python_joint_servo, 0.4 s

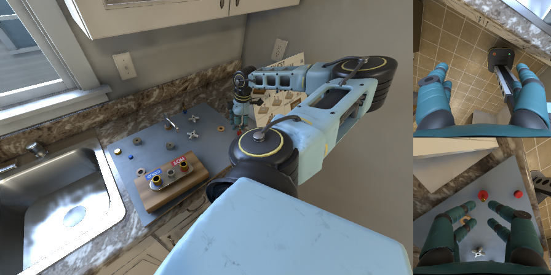R joints 69 124 -90 105 -83 70 35, 207 -607 81, 0 0 -100, -57 82 0, 19, tips 19 -18 131, 19 18 131, -19 18 131, -19 -18 131. L joints 4 120 21 117 -52 96 -56, 350 320 330, 0 0 -100, 0 -100 0, 112, tips 19 66 131, 19 -66 131, -19 -66 131, -19 66 131. Torso joints 780. Base. Head -63 47. Camera 87 -72 566, 31 -61 -73, -89 -45 0
right.servo_j([1.208, 2.169, -1.573, 1.831, -1.447, 1.230, 0.609])
right.gripper.move(0.019)
right.move_thumb(0.019, -0.018, 0.131)
right.move_index(0.019, 0.018, 0.131)
right.move_middle(-0.019, 0.018, 0.131)
right.move_ring(-0.019, -0.018, 0.131)
left.servo_j([0.070, 2.089, 0.363, 2.042, -0.910, 1.679, -0.983])
left.gripper.move(0.112)
left.move_thumb(0.019, 0.066, 0.131)
left.move_index(0.019, -0.066, 0.131)
left.move_middle(-0.019, -0.066, 0.131)
left.move_ring(-0.019, 0.066, 0.131)
torso.move(0.780)
base.move(0.000, 0.000, 0.000)
head.move(-1.099, 0.821)

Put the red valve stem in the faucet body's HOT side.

right.servo_j([1.194, 2.135, -1.648, 1.818, -1.465, 1.141, 0.622])
right.gripper.move(0.020)
